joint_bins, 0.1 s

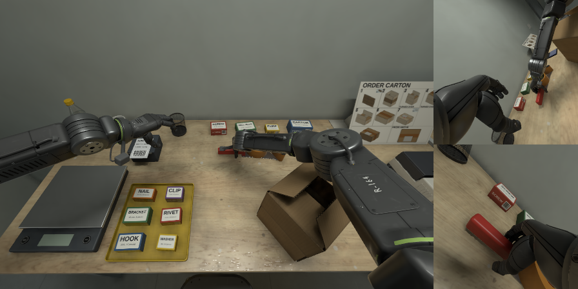R joints 75 15 -116 61 46 -42 79, 642 -88 907, 0 -3 -100, 100 0 0, 44, tips 12 11 105, 18 67 106, 3 68 105, -11 69 102, -23 70 92. L joints 77 72 -86 126 62 -26 21, 495 158 1161, 32 -27 -91, -63 65 -41, 55, tips 13 -6 104, 18 -73 105, 3 -73 105, -11 -74 103, -24 -75 92. Torso joints 871. Base. Head 0 49. Camera 133 2 1539, 66 0 -75, 0 -100 0

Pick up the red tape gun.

128 128 128 128 128 128 128 122 128 132 128 128 124 128 128 124 128 128 124 128 128 124 128 128 128 128 128 128 128 128 174 128 128 128 128 128 128 128 128 128 128 128 128 128 128 128 128 128 128 128 128 128
